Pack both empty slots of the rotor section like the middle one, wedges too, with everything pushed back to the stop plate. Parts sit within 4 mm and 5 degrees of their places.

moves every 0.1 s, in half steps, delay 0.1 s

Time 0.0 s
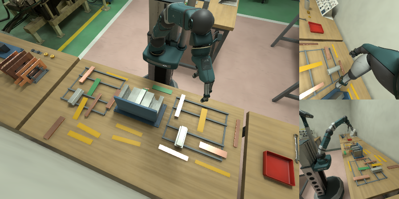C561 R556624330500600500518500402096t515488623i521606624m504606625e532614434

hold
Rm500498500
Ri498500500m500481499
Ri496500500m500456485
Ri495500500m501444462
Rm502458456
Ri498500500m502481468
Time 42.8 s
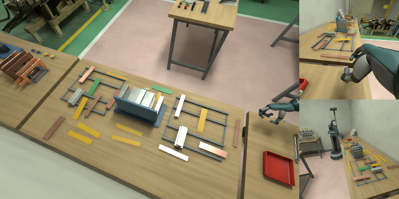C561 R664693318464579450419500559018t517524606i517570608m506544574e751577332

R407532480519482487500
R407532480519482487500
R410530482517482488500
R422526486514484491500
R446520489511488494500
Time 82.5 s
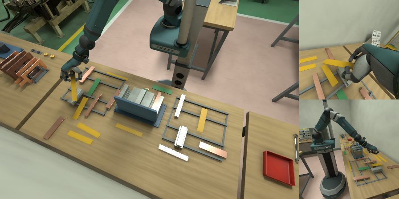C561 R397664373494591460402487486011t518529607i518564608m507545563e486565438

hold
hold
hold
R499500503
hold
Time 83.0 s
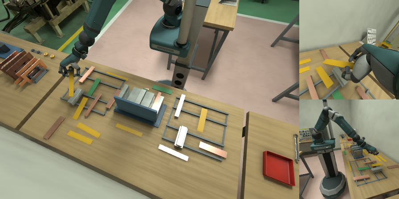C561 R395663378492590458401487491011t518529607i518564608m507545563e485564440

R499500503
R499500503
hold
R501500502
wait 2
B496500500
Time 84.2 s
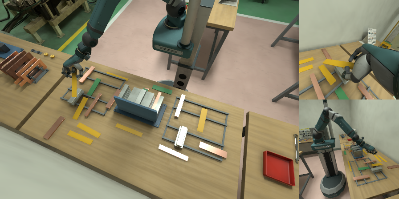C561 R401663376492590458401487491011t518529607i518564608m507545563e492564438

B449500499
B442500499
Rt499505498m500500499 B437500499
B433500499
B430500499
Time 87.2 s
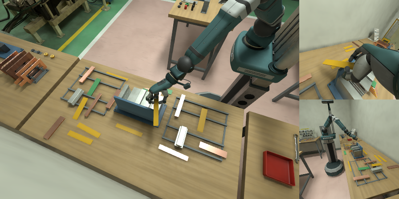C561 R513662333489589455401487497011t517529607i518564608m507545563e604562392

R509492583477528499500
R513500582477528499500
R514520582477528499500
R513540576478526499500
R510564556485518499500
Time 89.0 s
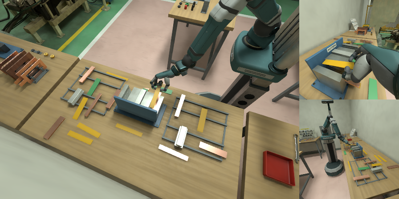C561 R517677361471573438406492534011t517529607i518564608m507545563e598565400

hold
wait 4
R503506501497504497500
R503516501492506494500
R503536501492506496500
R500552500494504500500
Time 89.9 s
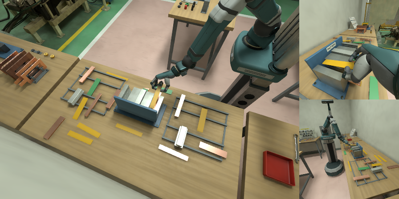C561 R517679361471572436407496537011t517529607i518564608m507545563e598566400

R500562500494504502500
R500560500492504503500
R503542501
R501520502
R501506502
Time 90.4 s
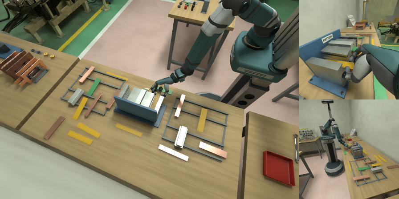C561 R517692361469568434408496539011t517529607i518564608m507545563e591577397

R503504501502498499500
R502502499504498499500
R500502500506498498500
R500502500506496498500
R500502500506496498500
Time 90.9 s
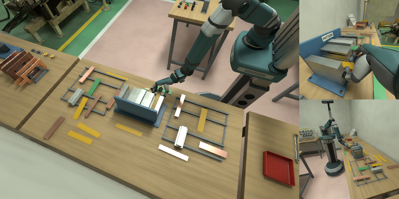C561 R517693361470570435408496538011t517529607i518564608m507545563e590577397

R500508500
R500514500499500498500
R500516500497502497500
R500516500496504495500
R500516500499502492500
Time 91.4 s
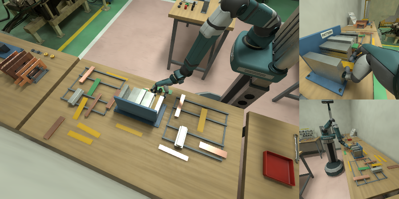C561 R517696361472571436407498538011t517529607i518564608m507545563e590579397

R499516503504500488500
R499510503503500491500
hold
hold
Rt501504498i500496499
Rt500501499i500499499
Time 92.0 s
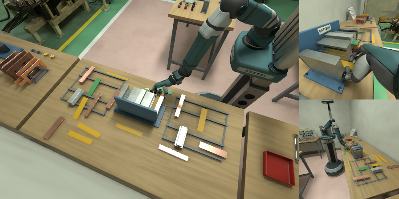C561 R517698361476574437408503539011t517529607i518564608m507545563e589580397

Rt500499500i500501500
Rt499496501i500503500
Rt499494501i500505500
Ri499505500m500499505
Rt500498499m500499506
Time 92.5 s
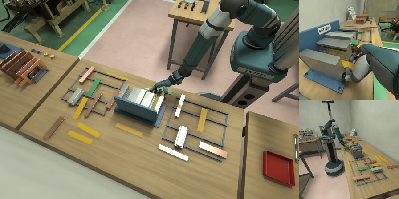C561 R517698361476574437408503539016t516525607i518567608m507545563e589580397

Rm500500506
Rm500500506
R500502500m500500505
R501502502502500499500m500499504
R505504509
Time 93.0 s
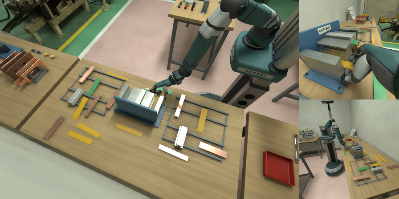C561 R517698361476574437408503539019t517523607i517570608m507544572e589580397

R508502518504500499500
R509502522506500498500m500500501
R509500522506500498500
R507500515504500499500
R502500506
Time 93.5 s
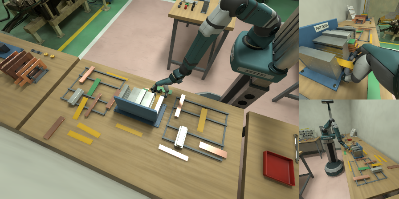C561 R519699365477576440408503539018t517523607i517570608m507543574e589578399

hold
hold
Rt501505500i501495500
hold
Ri501495500
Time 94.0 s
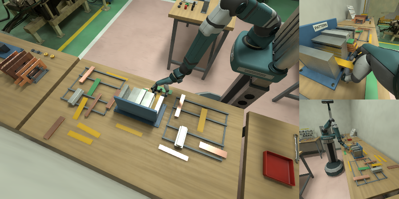C561 R519699366477577440408503538017t517524607i517569608m507543574e589578399

Rt500502500i500495500
Ri500495500
Ri500500499
Rt500500499i500499499m500500499
Rt500502498i501497498m500500497
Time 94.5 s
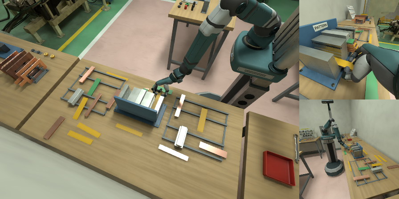C561 R519699366477577440408503539011t517528607i518564608m507543574e589578399

hold
R498498494t500504499i501495499m500500497
R496498489498500501500t500502499i500496499m500500497
R493498485496500501500t500501499i500497499m500500497
R493500485496500501500m500500497
R496500487496500501500
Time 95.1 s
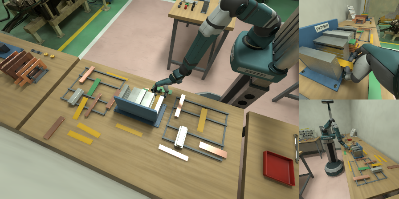C561 R518699364477576439408503538010t517528606i518564608m507543569e589579398

R497500491
R497498492498500501500
R497498492498500501500
R498500494
hold
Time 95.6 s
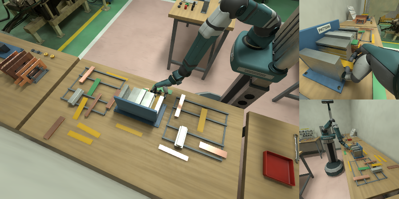C561 R517699361476574437408503538011t517528606i518564608m507543567e589580397

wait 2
Rm500500501
R501500502t500501500i500499500m500500501
Rt500499500i500501500m500500499
Rt500496500i500503500m500500499
R501500502t499494500i499506500
Rt499492501i499510499m500500503
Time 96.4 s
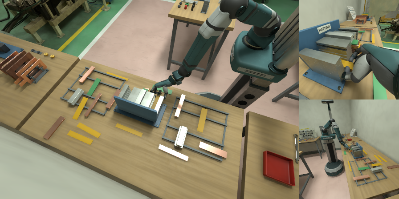C561 R517699361476574437408503538012t517527606i518565608m507543567e589580397

Rt499495500i499507500m500500505
Rm500500506
Ri500501500
hold
R501498504
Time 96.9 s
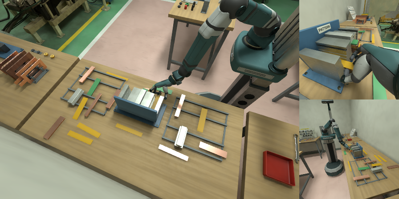C561 R517699361476574437408503538024t516520606i516574608m507543573e589580397

R507492515
R513480525503502501500m499500501
R509454520
R503434509
R501434502
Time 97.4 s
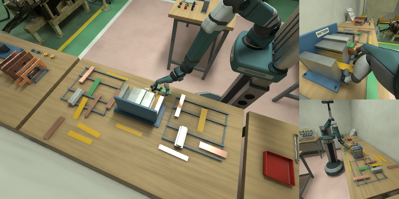C561 R519693365475575438408502539024t516520606i517574608m506543574e591575399

R500446500
R500470500
hold
hold
R499500498
hold
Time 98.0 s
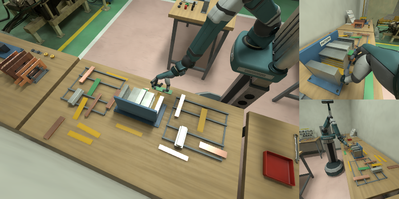C561 R519684365475575438408502539024t516520606i517574608m506543574e596567401

hold
Rt500500501i499501502
Rt501495508i499507510
Rt501485516i498519516
Rt499475516i499525514
Rt498475509i501520507
Rt500482501i501509501
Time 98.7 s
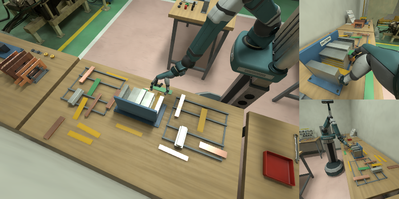C561 R519684365475575438408502539055t517501624i514598625m506543574e596567401

Rt499492499i501505499
Rt499497499
hold
hold
R513494502499500503500t500513501i500487501
R527490504t500514501
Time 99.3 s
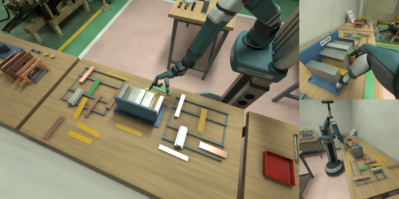C561 R519684365475575438408502539071t515488623i516604624m506543574e596567401

R535496503497500503500t500513501i499488500
R533506504497500503500i499490500
R522508501i500488500
R508504499t500502498i500488500
Rt500508499i500489500
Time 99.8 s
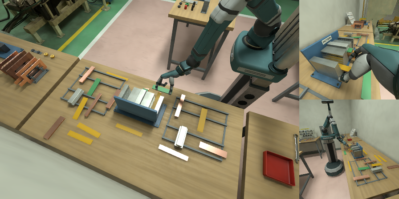C561 R526683366474573437408501539045t515504625i515584626m506543574e598565401

Rt500511500i500495500
Rt500511500i500496500
Rt500506500i500499500
Rt501505500i501490499m500500499 B495500500
Rt500503500i500499500m501500500 B483500500
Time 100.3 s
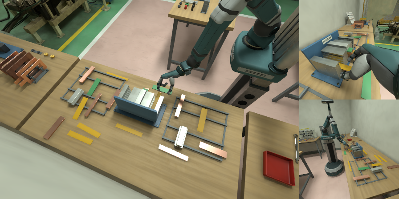C561 R526683366474573437408501539028t515516624i515575626m506543574e598565401

Rt500504500 B467500500
R506496498501500502500m500500501 B455500500
B453500500
B461500500
B476500500
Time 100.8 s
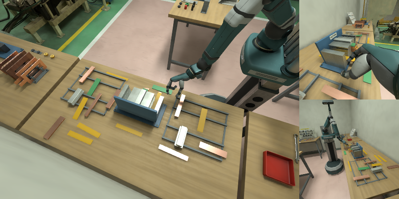C561 R541683359473573437408500539024t515520624i515573626m506543574e613565394

hold
hold
R498502501
hold
hold
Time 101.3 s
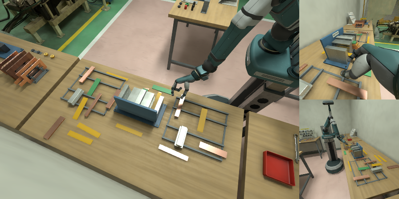C561 R546684357474573437408500539023t515520624i515573626m506543575e618565392

hold
hold
R513520502499500503500
R529540505497500503500
R539558508497500503500
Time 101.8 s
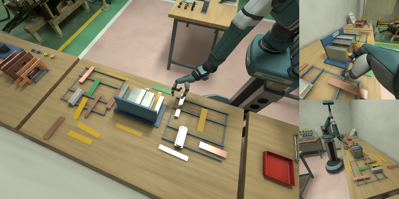C561 R547685357473573437408500539023t515520624i515574626m506543575e618566392

R540560508497500505500
R534548508497500505500
R521530506
R509516503
R504508501
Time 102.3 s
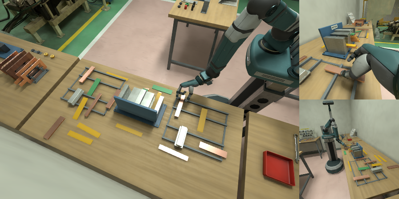C561 R556697359471570435408498539023t515520624i515574626m506543575e612576389

hold
hold
hold
R500524500498500501500
R500546500
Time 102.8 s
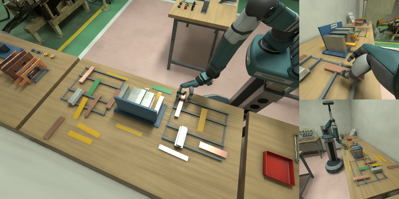C561 R556698359471570435408498539023t515520624i515574626m506543575e611577389

R498550501
R498536501
R501518502
hold
hold
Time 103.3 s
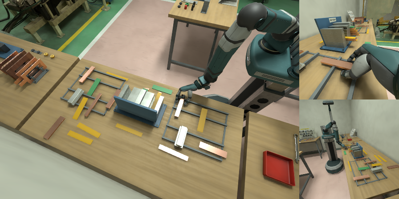C561 R556707359470570435408498539023t515520624i515574626m506543575e607586387

Rt500505500i500495500
hold
Rt500505500i500494500
Rt500505500i500494500
Rt500504500i500494500
Rt500504500i500494500
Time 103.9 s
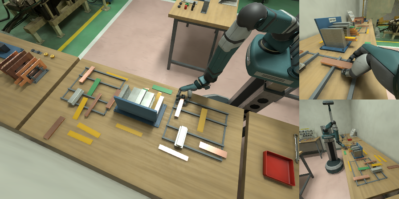C561 R556707359470570435408498539015t515526624i515567626m506543575e607586387

Rt500499500i500494500
Rt500508498i501491497m500500499
Rt501517495i502483494m500500497
Rt502525492i504478491
R500496500m500500497
